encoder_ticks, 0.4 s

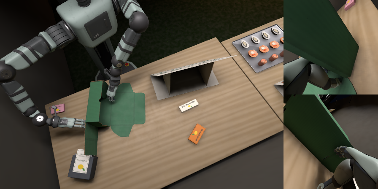R joints 141 64 -29 91 -47 -34 -87, 424 -421 846, 25 28 -93, 63 68 38, 81, tips 13 -26 93, 18 105 94, 3 105 95, -11 106 92. L joints 109 -13 49 99 18 16 -43, 382 -168 795, 0 0 -100, -45 89 0, 32, tips 13 -16 105, 18 -61 106, 4 -61 105, -10 -62 102. Torso joints 685. Base. Camera 818 -199 1732, -32 18 -93, 63 78 -6
3649,2773,1719,3085,1519,1656,1053,81,13,-26,93,18,105,94,3,105,95,-11,106,92,3283,1895,2608,3176,2253,2235,1553,32,13,-16,105,18,-61,106,4,-61,105,-10,-62,102,685,0,0,2048

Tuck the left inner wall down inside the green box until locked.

3482,2845,1953,2937,1562,1587,1086,81,13,-17,100,18,87,105,3,86,105,-10,87,102,3272,1893,2600,3171,2247,2238,1547,32,11,-17,105,18,-61,106,4,-61,105,-10,-62,102,685,0,0,2048
